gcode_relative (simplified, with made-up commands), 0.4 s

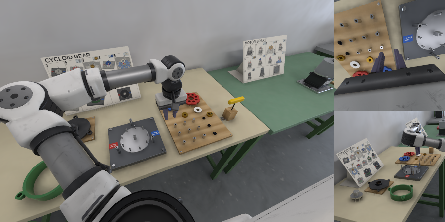R 612 -176 101, 0 1 -100, 0 100 1, 28. Base. Camera 246 -28 535, 66 -24 -72, -34 -94 0

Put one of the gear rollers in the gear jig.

G91 G1 X7.1 Y-25.2 Z-37.9
